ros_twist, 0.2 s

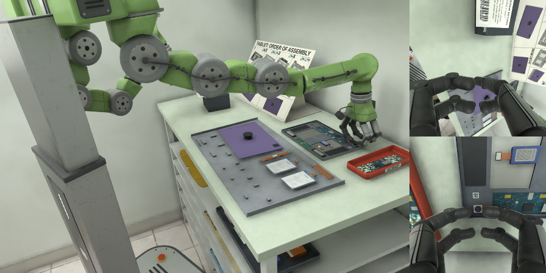R 635 -521 11, 4 -6 -100, 41 91 -4, 15, tips 18 -16 132, 18 15 131, -18 12 129, -18 -12 129. L 470 131 179, 35 -34 -87, 75 -45 48, 0, tips 0 0 147, 18 -11 108, -18 -11 108, -18 11 109. Base. Camera -306 -848 540, 58 68 -45, 72 -68 -12

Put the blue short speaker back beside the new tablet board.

right_twist: {linear: {x: 0.000, y: 0.000, z: 0.000}, angular: {x: 0.00, y: 0.00, z: 0.00}}
right_gripper: {position: 0.012}
right_thumb: {thumb_x: 0.000, thumb_y: 0.007, thumb_z: -0.005}
right_index: {index_x: 0.000, index_y: -0.006, index_z: 0.000}
right_middle: {middle_x: 0.000, middle_y: 0.000, middle_z: 0.000}
right_ring: {ring_x: 0.000, ring_y: -0.004, ring_z: 0.005}
left_twist: {linear: {x: 0.000, y: 0.000, z: 0.000}, angular: {x: 0.00, y: 0.00, z: 0.00}}
left_gripper: {position: 0.000}
left_thumb: {thumb_x: 0.000, thumb_y: 0.000, thumb_z: 0.000}
left_index: {index_x: 0.000, index_y: 0.000, index_z: 0.000}
left_middle: {middle_x: 0.000, middle_y: 0.000, middle_z: 0.000}
left_ring: {ring_x: 0.000, ring_y: 0.000, ring_z: 0.000}
cmd_vel: {linear: {x: 0.000, y: 0.000}, angular: {z: 0.00}}
